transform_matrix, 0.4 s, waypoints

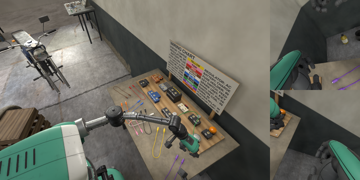R 530 -317 225, 3 8 -100, 97 -26 0, 15, tips 18 26 106, 17 67 107, 6 44 74, -9 40 66, -21 39 59. L 621 -138 173, 3 1 -100, -44 90 0, 8, tips 17 -31 107, 18 -64 108, 7 -43 74, -10 -40 66, -21 -39 60. Base. Camera 294 -288 984, 26 64 -72, 89 -45 -8
right matrix: 0.259 0.965 0.027 0.530 0.962 -0.261 0.082 -0.317 0.086 0.005 -0.996 0.225; gripper: 0.015; thumb: 0.018 0.026 0.106; index: 0.017 0.067 0.107; middle: 0.006 0.044 0.074; ring: -0.009 0.040 0.066; little: -0.021 0.039 0.059
left matrix: -0.899 -0.437 0.032 0.621 -0.437 0.899 0.014 -0.138 -0.035 -0.002 -0.999 0.173; gripper: 0.008; thumb: 0.017 -0.031 0.107; index: 0.018 -0.064 0.108; middle: 0.007 -0.043 0.074; ring: -0.010 -0.040 0.066; little: -0.021 -0.039 0.060
base: 0.000 0.000 0.000

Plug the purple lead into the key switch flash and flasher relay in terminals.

right matrix: 0.259 0.965 0.027 0.530 0.962 -0.261 0.082 -0.317 0.086 0.004 -0.996 0.225; gripper: 0.014
left matrix: -0.895 -0.445 0.030 0.619 -0.445 0.896 0.015 -0.128 -0.034 0.000 -0.999 0.046; gripper: 0.007; index: 0.017 -0.063 0.108
